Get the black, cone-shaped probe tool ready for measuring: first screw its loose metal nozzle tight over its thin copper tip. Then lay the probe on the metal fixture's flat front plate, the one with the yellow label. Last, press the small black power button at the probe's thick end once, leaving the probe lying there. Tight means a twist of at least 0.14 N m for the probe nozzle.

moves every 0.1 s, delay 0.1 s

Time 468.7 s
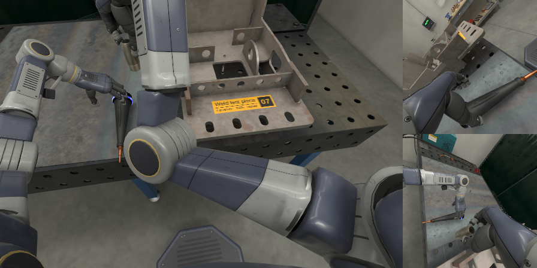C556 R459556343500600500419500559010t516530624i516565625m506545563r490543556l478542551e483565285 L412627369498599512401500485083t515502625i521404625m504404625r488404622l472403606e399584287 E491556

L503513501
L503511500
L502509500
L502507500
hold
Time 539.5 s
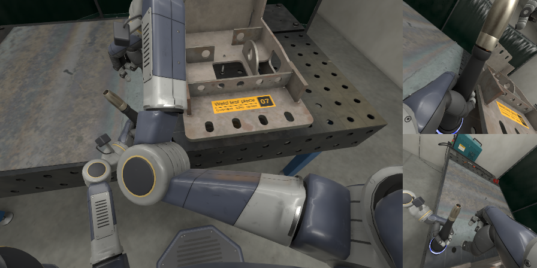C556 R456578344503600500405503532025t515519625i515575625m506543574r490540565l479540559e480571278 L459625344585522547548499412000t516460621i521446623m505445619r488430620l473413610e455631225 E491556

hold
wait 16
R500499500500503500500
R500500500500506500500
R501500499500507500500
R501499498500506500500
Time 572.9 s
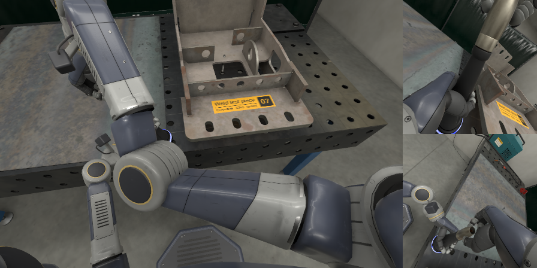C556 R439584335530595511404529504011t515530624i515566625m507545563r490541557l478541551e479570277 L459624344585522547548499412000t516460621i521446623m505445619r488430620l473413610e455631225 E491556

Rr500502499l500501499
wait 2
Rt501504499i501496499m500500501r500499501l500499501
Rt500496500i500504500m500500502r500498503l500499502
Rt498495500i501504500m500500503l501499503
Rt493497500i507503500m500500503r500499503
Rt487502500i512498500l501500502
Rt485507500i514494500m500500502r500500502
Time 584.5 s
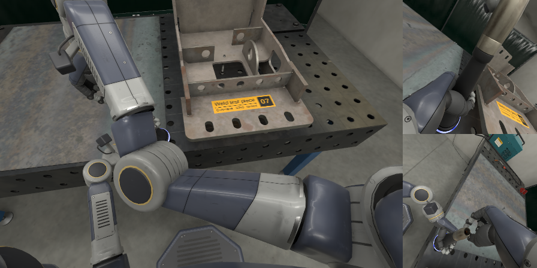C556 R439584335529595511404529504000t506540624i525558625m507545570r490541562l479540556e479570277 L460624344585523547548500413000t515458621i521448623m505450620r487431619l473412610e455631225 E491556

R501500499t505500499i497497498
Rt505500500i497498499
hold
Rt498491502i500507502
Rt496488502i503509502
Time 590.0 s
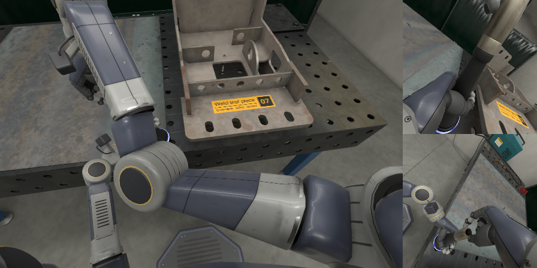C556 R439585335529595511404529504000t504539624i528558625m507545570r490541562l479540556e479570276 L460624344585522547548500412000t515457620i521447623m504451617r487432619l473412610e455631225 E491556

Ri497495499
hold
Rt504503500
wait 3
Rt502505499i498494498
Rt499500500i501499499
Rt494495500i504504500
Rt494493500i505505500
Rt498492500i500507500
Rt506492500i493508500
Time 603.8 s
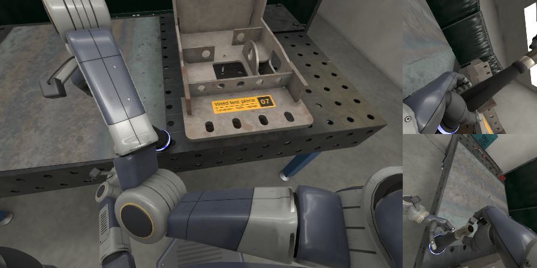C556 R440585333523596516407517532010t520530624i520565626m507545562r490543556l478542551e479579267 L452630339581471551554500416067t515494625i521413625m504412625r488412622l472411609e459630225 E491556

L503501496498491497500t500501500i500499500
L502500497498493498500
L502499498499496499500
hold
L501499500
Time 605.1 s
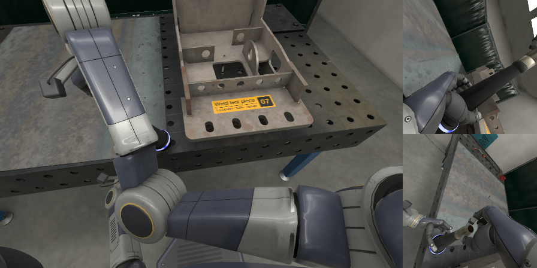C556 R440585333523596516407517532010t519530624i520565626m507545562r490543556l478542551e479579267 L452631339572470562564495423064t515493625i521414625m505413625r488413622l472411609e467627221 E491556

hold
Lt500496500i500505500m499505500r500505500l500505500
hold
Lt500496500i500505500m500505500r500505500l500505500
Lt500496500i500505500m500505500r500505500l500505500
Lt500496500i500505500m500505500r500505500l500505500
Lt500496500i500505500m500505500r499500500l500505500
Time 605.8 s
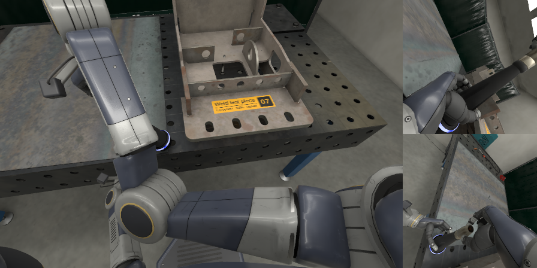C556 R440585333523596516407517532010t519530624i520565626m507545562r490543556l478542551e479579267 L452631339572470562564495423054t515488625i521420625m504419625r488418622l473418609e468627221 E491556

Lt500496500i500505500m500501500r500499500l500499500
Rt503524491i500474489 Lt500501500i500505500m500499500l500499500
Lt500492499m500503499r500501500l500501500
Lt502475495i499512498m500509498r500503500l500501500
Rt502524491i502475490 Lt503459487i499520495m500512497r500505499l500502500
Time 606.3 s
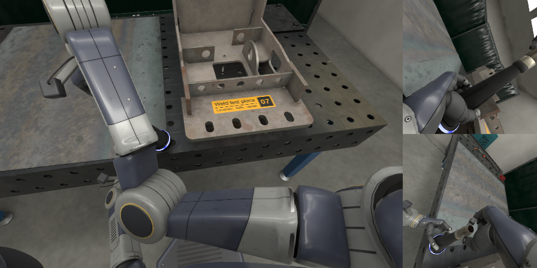C556 R440585333523596516407517532010t520530624i517565625m507545562r490543556l478542551e479579267 L452631339572470562564495423048t515486625i521425626m504421625r488419622l473420609e468627221 E491556

Lt504456485i499523494m501513497r500506499l500503500
Lt504456484i500525493m501515497r500506499
Lm501515496l500504500
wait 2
Rt501518494i503481493
Rt500506498i501493498
Rt500499500i500501500
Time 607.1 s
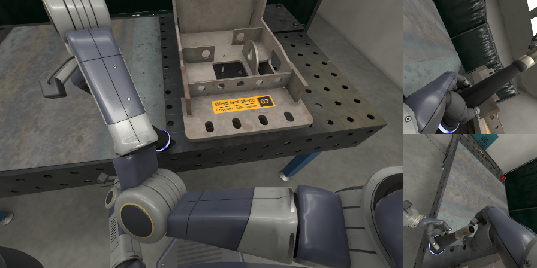C556 R440585333523596516407517532011t518529624i515566625m507545562r490543556l478542551e479579267 L452631339573470562564495423043t516483624i522426626m504424625r487421621l473421609e467627221 E491556

Rt501498500i500502500
Rt501497500i500503500
Rt500496500i500503500
Rt498487500i500512500m500499505r500500503l501498504
Rt497487500i500515500m500498507r500499504l500499503
Ri500511500m500499508r500498507l501498506
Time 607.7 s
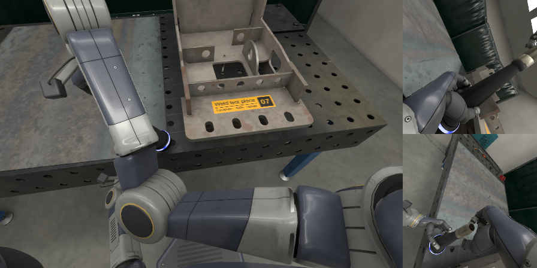C556 R440585333523596516407517532024t518521624i515575625m507544565r490542557l478540553e479579267 L452631339572470562564495423043t516483624i522426626m504424625r487421621l473421609e468627221 E491556

Rt498495500i500502500m500500506r500499504
Rm500500505r499500504l500500503 Lt502456483r501506499l501504500
Rr500500502l500500502
Rr500500502l500500502
Rr500500502
Rr500500502
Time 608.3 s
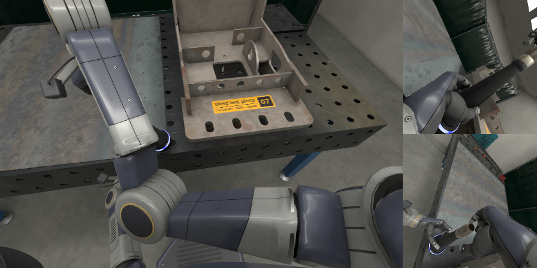C556 R440585333523596516407517532034t515513624i515581625m507543574r490541565l478539559e479579267 L452631339572470562564495423043t516483624i522426626m504423625r488421621l473421609e468627221 E491556

R501496499r500499501
R500493499
R499490498
R498487496
R498485496
R499484496
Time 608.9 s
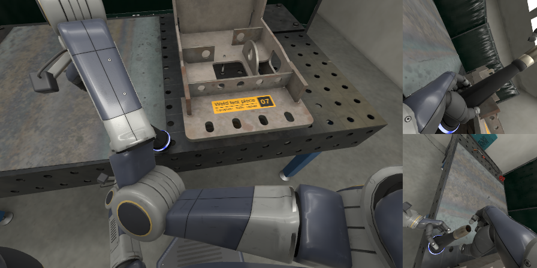C556 R439581332523596516407517532034t515513624i515581625m507543574r490540566l478539559e478577267 L452631339572470562564495423043t516483624i522426626m504423625r488421621l473421609e468627221 E491556

R502483497500501501500
R507482497500502501500
R513483498500503501500
R519484500500503501500
R526486501500503501500
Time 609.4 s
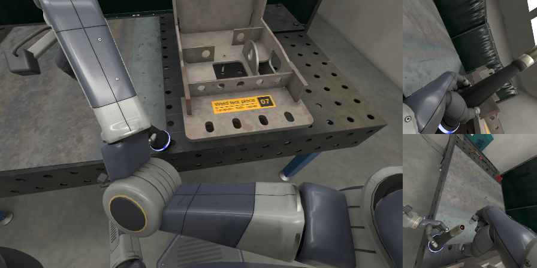C556 R441572331523596516408516534034t515513624i515581625m507543574r490540566l478539559e477572268 L452631339572470562564495423043t516483624i522426626m504423625r488421621l473421609e468627221 E491556

R531489502500504502500e499495500
R535492503499504502500e496489492
R538493503499504501500e496487492
R542494504500505501500e496484492
R545496505500505502500e496479491
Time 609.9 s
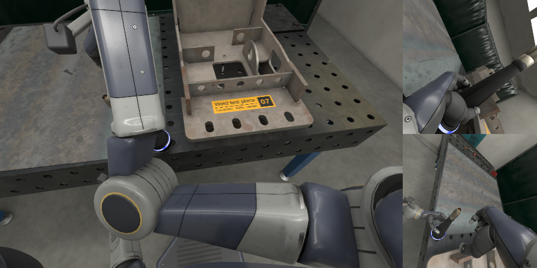C556 R458566333520597513410513541034t515513624i515581625m507543574r490540566l478539559e476567267 L452631339572470562564495423043t516483624i522426626m504423625r488421621l473421609e467627221 E491556

R547497505499505502500e497473493
R547498505499506501500e498471494 Le499497501
R548500505500506501500e500471498
R549501505500506501500e502479507
R548500505500506501500e505487519
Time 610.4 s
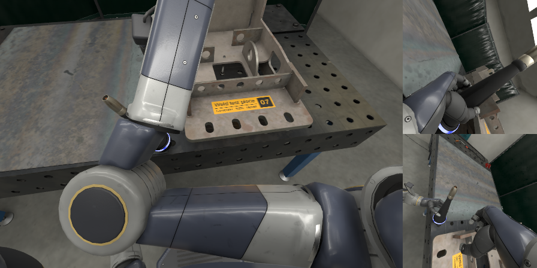C556 R484568336518598510415510551034t515513624i515581625m507543574r490540566l478539559e474556263 L453633339573470561563495422043t516483624i522426626m504423625r488421621l473421609e466629221 E491556

R547501506500506502500e506492524 Lt501456483i498525492l501504500
R548502507500506502500e508495529
R548503507499505501500e512498536
R548504507499505502500
R547504506500506502500
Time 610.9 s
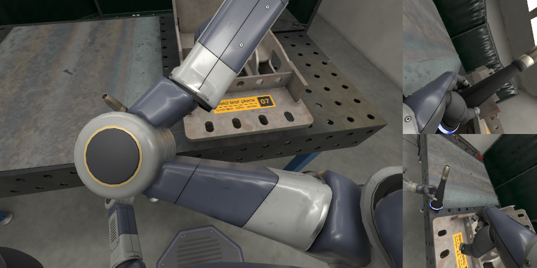C556 R509567340515599507420508559034t515513624i515581625m507543574r490540566l478539559e478549277 L452630339572470562564495423043t516483624i520426625m504424625r488421621l473422609e467627221 E491556

R547504505500506502500e517487530
R547505504499506502500e519484529
R547505504499506502500e523484530
R547505506500505501500e525485529
R547504507500505501500e529482528
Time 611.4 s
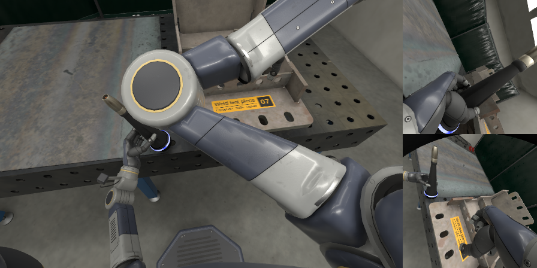C556 R535570343511599505427505568034t515513624i515581625m507543574r490540566l478539559e489542295 L452631339572470562564495423043t515483624i520426625m504424625r488421621l473421609e467627221 E491556

R547504506500506502500e531482526
R547504506500506502500e534484525
R546505506500506502500e535484522
R546505505500506502500e537487521
R546505504499506501500e539495522
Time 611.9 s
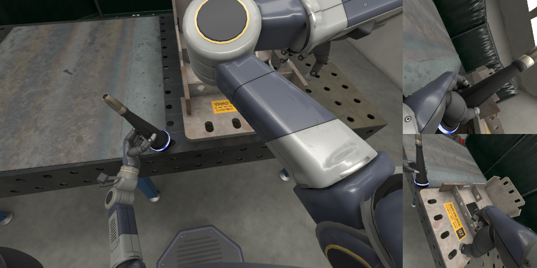C556 R561573348507600503434502575034t515513624i515581625m507543574r490540566l478539559e506532309 L452630339572470562564495423043t515483624i520426625m504424625r488421621l473421609e467627221 E491556

R547506505499505501500e541500521
R547507506500505502500e543500518
R545506506500506502500
R543504505500506501500
R539504504500505501500
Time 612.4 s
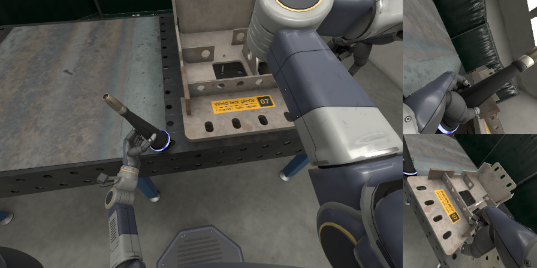C556 R586576351503600501442501582034t515513624i515581625m507543574r490540566l478539559e530531320 L452631339573470562564495423043t515483624i520426625m504424625r488421621l473421609e467627221 E491556

R535504503501504501500
R530504502501504501500e529501503
R525503502500504501500e524500501
R519502501500503501500
R515502500500502500500
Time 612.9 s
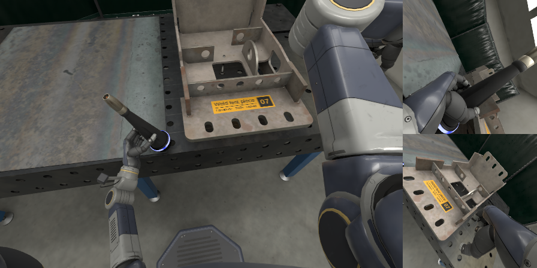C556 R606579354500600500450500586034t515513624i515581625m507543574r490540566l478539559e550534323 L452631339573470562564495423043t515483624i520426625m504424625r488421621l473421609e467627221 E491556

R511501499500502500500
R507500499
hold
hold
hold
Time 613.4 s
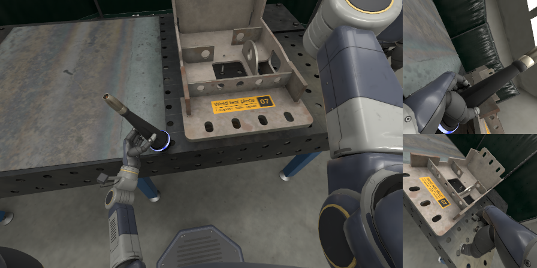C556 R611580354500600500452500588034t515513624i515581625m507543574r490540566l478539559e553534323 L452631339573470562564495423043t515483624i520426625m504424625r488421621l473421609e467627221 E491556

hold
Lt501456483i500525492r500505500l500504501
R498498498
hold
Ll500502500
hold
R499499499
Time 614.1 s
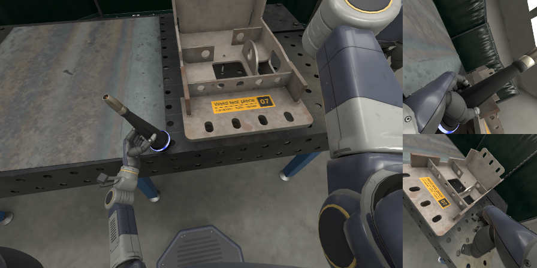C556 R610580354500600500452500588034t515513624i515581625m507543574r490540566l478539559e553534323 L452631339573471562564495423043t515483624i521426625m504424625r488421622l473421609e467627221 E491556

hold
L499496499
L499492498
L499488498
L499485499
L500482499500500502500
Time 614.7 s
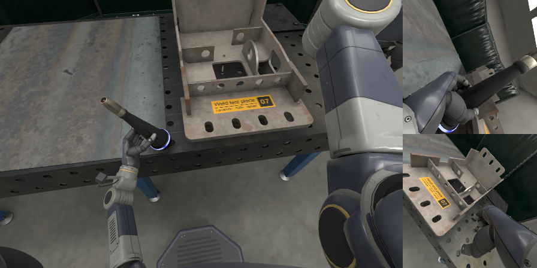C556 R610580354500600500452500588034t515513624i515581625m507543574r490540566l478539559e553534323 L452628338572471563564494423043t512484624i521427625m504424625r487421622l472420609e468627220 E491556

L500481498498501504500t505455483i500523493
L500481498497501506500
L501481498497501507500
L502480498497502507500
L503478498497502508500t506455483m500514496r500506499
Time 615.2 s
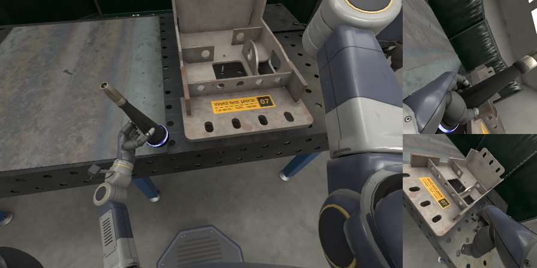C556 R610580354500600500452500588034t515513624i515581625m507543574r490540566l478539559e553534323 L452620338575480562563497423043t513484624i521427625m504424625r487421622l472420609e467626218 E491556

L504477499496502509500
L505478499496502509500
L507478499496502509500
L509478499496502510500
L511479499495502511500
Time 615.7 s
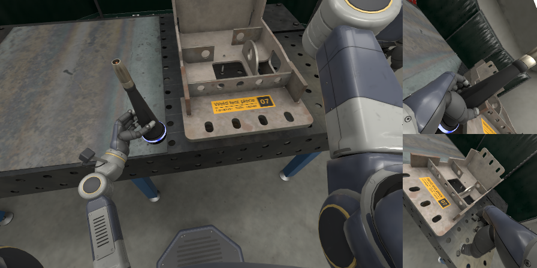C556 R610580354500600500452500588034t515513624i515581625m507543574r490540566l478539559e553534323 L456609338580498560560501420043t514483624i521427625m503424625r487421622l472421609e463627217 E491556

L512481499495502511500
L515481500495502511500
L517481501495502511500
L519483501495502511500
L521485501494502512500t506455483l501503500
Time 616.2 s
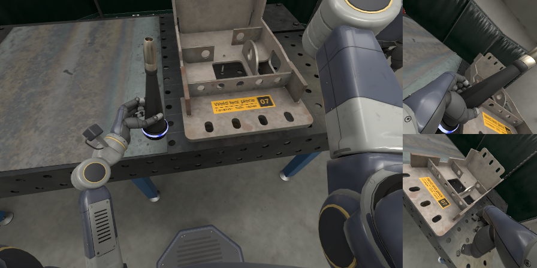C556 R610580354500600500452500588034t515513624i515581625m507543574r490540566l478539559e553534323 L464600339580521556556505417043t514483624i521427625m503424625r487421622l472421609e455630222 E491556

L523486502494503513500
L524486503494503512500
L526487504494502512500e454494553
L527488504494502513500e459486561
L529490504494502513500e470480565
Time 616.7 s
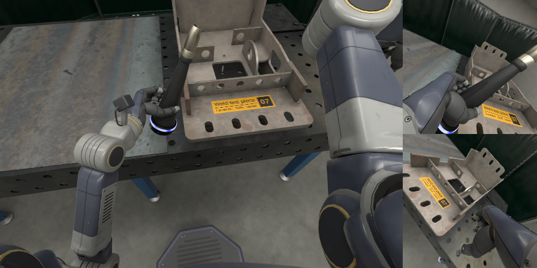C556 R610580354500600500452500588034t515513624i515581625m507543574r490540566l478539559e553534323 L478594341575546548550508414043t515483624i521427625m503424625r487421622l472422609e433631242 E491556

L531491505494503513500e484475565
L532493506494503513500e496472562
L532495507494503513500e505470556
L532497507494503513500e512470550
L531498507495502513500e517470543
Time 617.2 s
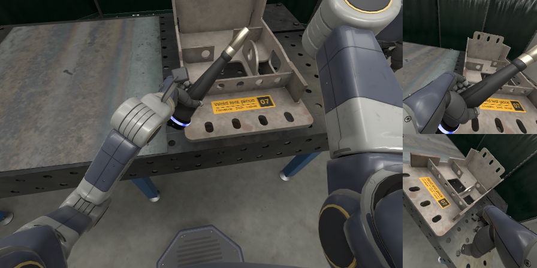C556 R610580354500600500452500588034t515513624i515581625m507543574r490540566l478539559e553534323 L495593344562569538544509411043t515483624i521426625m503424625r487422622l473422609e427617275 E491556

L529500508495502513500e521472536
L528501509494503513500e523473530
L527503509494503512500e525474525
L527505510494502512500e525475521
L525506510494502512500e526476517
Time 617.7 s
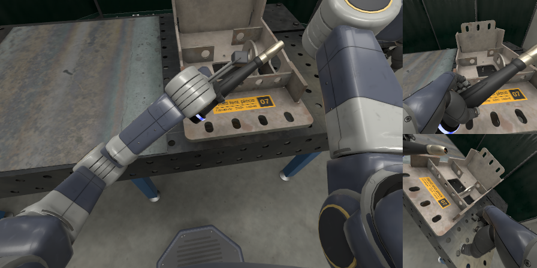C556 R614581352500600500452500588034t515513624i515581625m507543574r490540566l478539559e556535321 L515596348544586526537509407043t516483624i521426625m503424625r487422622l473422609e442603294 E491556

L523506510495503512500e526478513
L521507509495503512500e525479511
L520508510495502511500e525479509
L518509510495502510500
L516510510496502510500t502455484i499524493m501513497r501505499l500502500
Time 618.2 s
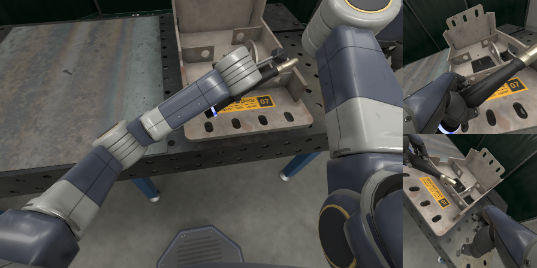C556 R614581352500600500452500588034t515513624i515581625m507543574r490540566l478539559e556535321 L528602355524596514531506405043t516483624i521426625m503424625r487422622l473422609e457591301 E491556

L513511509496502510500
L511511509496502510500
L509510509496502509500
L507510508497502508500
L505511507497502508500
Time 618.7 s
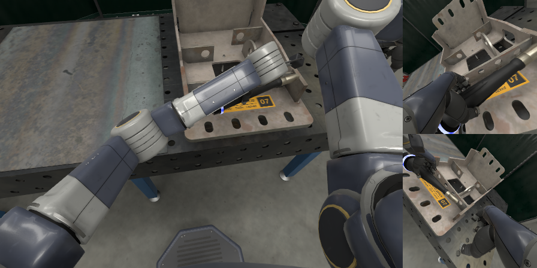C556 R614581352500600500452500588034t515513624i515581625m507543574r490540566l478539559e556535321 L535610360505600504526503403043t517483624i521426625m504424625r488422621l472423609e469583301 E491556

L504510506497501508500
L503509506497501507500t501456483l501503500
L502509505498501506500
L500508504499501504500
L499507503
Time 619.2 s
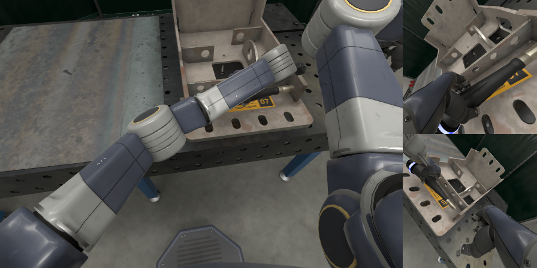C556 R614581352500600500452500588034t515513624i515581625m507543574r490540566l478539559e556535321 L537617365491600498523500403043t517483624i520426625m504424625r488422621l473423609e480577299 E491556

L498505502500500500500
L498504502t500456483
L499501501
hold
hold
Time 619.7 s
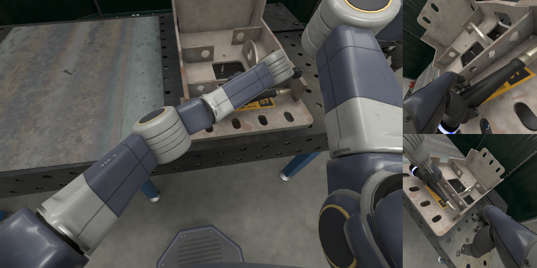C556 R614581352500600500452500588034t515513624i515581625m507543574r490540566l478539559e556535321 L537621367490599497523500403043t516483624i521426625m504424625r488422621l473423609e482577298 E491556

hold
hold
Lt499456483
L498497497
L496497497
L496496497
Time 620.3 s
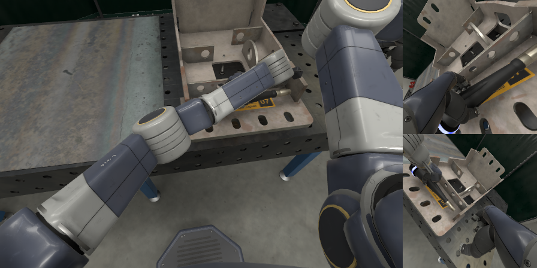C556 R614581352500600500452500588034t515513624i515581625m507543574r490540566l478539559e556535321 L537621366490599497523500403043t516483624i520426625m504424625r488422621l473423609e482577298 E491556

hold
hold
L499497498
L499499498
L499500499500500501500
L499501500
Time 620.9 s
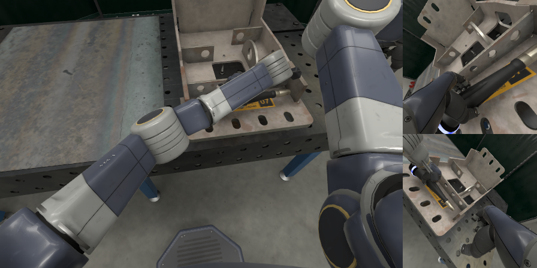C556 R614581352500600500452500588034t515513624i515581625m507543574r490540566l478539559e556535321 L536622366490599497523500403043t516483624i520426625m504424625r488422621l473423609e481578298 E491556

L499501500500501501500
L498503499
L498503499500500501500
L498502499500500501500
L499501499500501501500
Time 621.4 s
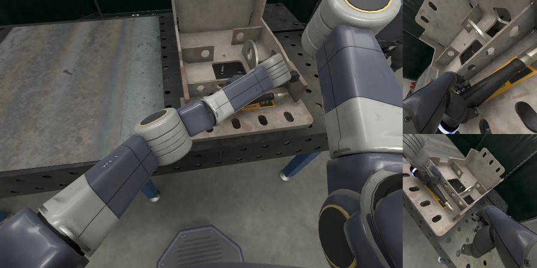C556 R614581352500600500452500588034t515513624i515581625m507543574r490540566l478539559e556535321 L536624367487599497522500403043t516483624i520426625m504424625r488422621l473423609e482578297 E491556

L499502499t499456484i500524493m501514496
L499502499500500501500
L498502498
L498501498
L499500498
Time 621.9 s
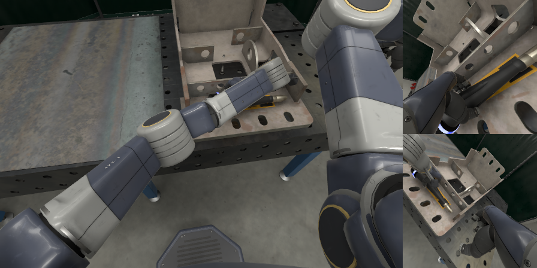C556 R614581352500600500452500588034t515513624i515581625m507543574r490540566l478539559e556535321 L536627368486599497522500402043t515483624i521426625m504424625r488422621l473422609e484578296 E491556

L499499498
L499499498
L498500498
hold
L498500498
L498501498
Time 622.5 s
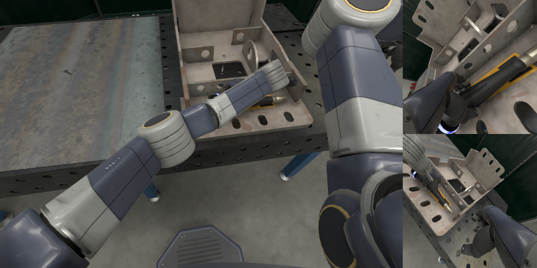C556 R610580354500600500452500588034t515513624i515581625m507543574r490540566l478539559e552534322 L532627369486599497522500402043t515483624i521426625m504424625r488421621l473422609e480577297 E491556

L499497498
hold
hold
hold
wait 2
L498500498t499465490i500518496m500510498r500504500l500502500
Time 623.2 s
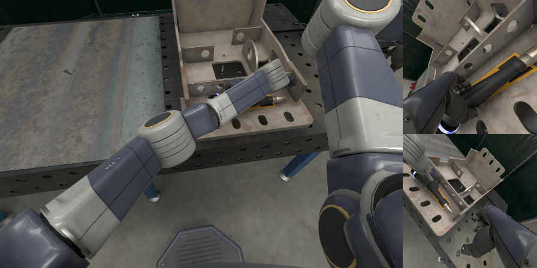C556 R614581352500600500452500588034t515513624i515581625m507543574r490540566l478539559e556535321 L536628368486599497522500402043t515483624i521426625m504424625r488421621l473422609e484578296 E491556

Lt499488498i500506499m500504499r500501500l500501500
Lt500501500i500499500m500499500r500499500l500499500
Lt500502500i500498500m500498500r500498500l500498500
Lt500502500i500497500m500497500r500497500l500497500
Lt500503500i500496500m500496500r500496500l500496500
Lt500511499i500488500m500489500r500489500l500489500
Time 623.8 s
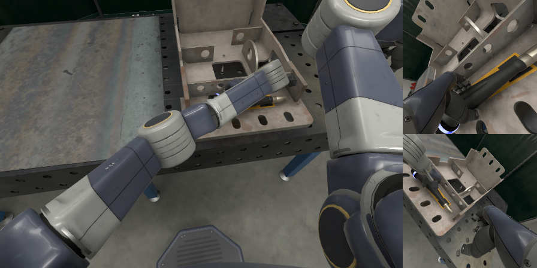C556 R610580354500600500452500588034t515513624i515581625m507543574r490540566l478539559e552534323 L532627369486599497522500402051t515487624i521423625m504420625r488418622l473418609e481577297 E491556

Lt500513500i500485500m500486500r500485500l499487498
Lt500510500i500489500m500491500r500490500l500492498
Lt500504500r500498500
hold
L498496498t500499500r500502500l499497499
L498493498
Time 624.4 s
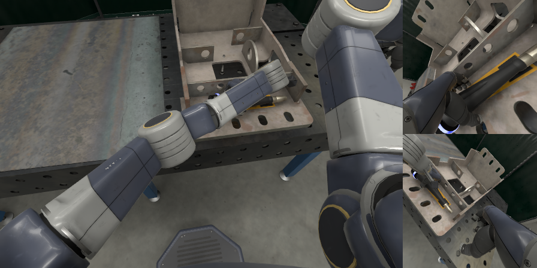C556 R610580354500600500452500588034t515513624i515581625m507543574r490540566l478539559e552534323 L532627369486599497522500402076t515499624i522408625m504408626r488406622l474410609e481577297 E491556

L498491498
L498490498
L498489498
L498488498
L498487497500501500500
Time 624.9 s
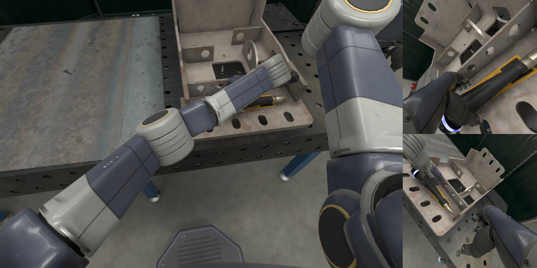C556 R610580354500600500452500588034t515513624i515581625m507543574r490540566l478539559e552534323 L531623369486599497522500402075t515498624i522408625m504408626r488407622l473408608e480576298 E491556

L497487497500502499500
L496487497501504499500
L496486497501506499500
L495485496501508498500
L493485496502509498500
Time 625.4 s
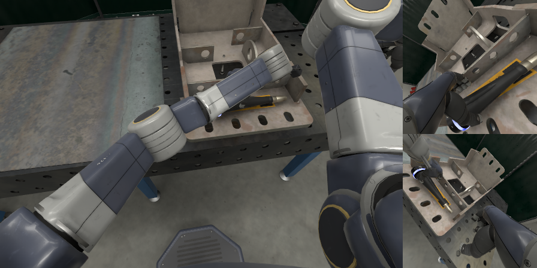C556 R610580354500600500452500588034t515513624i515581625m507543574r490540566l478539559e552534323 L531616368487599499516501401075t515498624i522408625m504408626r488407622l473408608e475576300 E491556

L492486496502510498500
L492486496502511497500
L492486496503513496500
L491487496503514496500
L490488495503515497500
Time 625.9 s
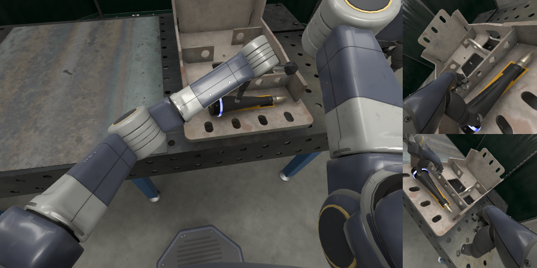C556 R610580354500600500452500588034t515513624i515581625m507543574r490540566l478539559e552534323 L527608367493600505496505400075t515498624i522408625m504408626r488407622l473408608e462582303 E491556

L489489494503515497500e472507502
L489490494504516496500
L488490495504517495500
L488492496503517495500
L487494496503517496500
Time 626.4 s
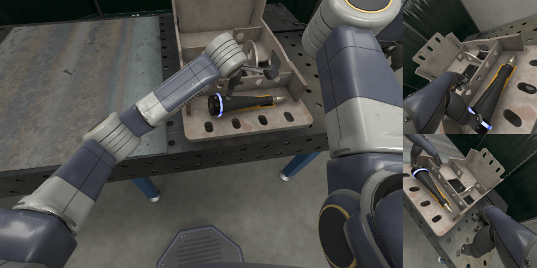C556 R610580354500600500452500588034t515513624i515581625m507543574r490540566l478539559e552534323 L522602365503599513466513407075t515498624i522408625m504408626r488407622l473408608e446587303 E491556

L487495496504518496500
L487496496504518496500
L486496496503516496500
L486497496503515496500
L487499497503515496500
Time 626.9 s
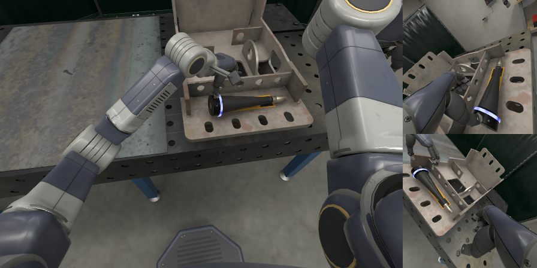C556 R610580354500600500452500588034t515513624i515581625m507543574r490540566l478539559e553534323 L516600364515597517439523424075t515498624i521408625m504408626r488407622l473408608e434594299 E491556

L487498497503514496500
L487499497503513496500
L488500497503512497500
L489500497502510498500
L490500496501509498500
